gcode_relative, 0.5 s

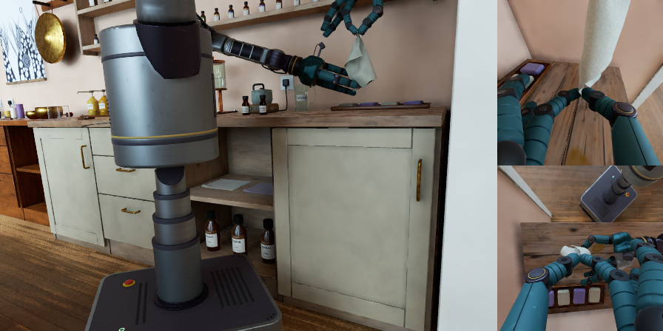R 777 70 1235, -26 -13 -96, -70 71 10, 0, tips 0 -16 233, 37 124 232, 0 10 234, -37 139 227. L 775 110 1021, 76 -54 -36, -57 -82 0, 0, tips 0 17 233, 37 -125 232, 0 -8 235, -37 -124 232. Camera -14 -1203 992, 24 95 -20, 97 -25 -5

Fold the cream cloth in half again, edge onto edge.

T1 G91 G1 X2.1 Y-8.9 Z-6.0 A0.4 B-0.9 C0.0 S0.5
T2 G91 G1 X12.2 Y10.5 Z0.0 A1.1 B1.0 C-0.9 S0.0
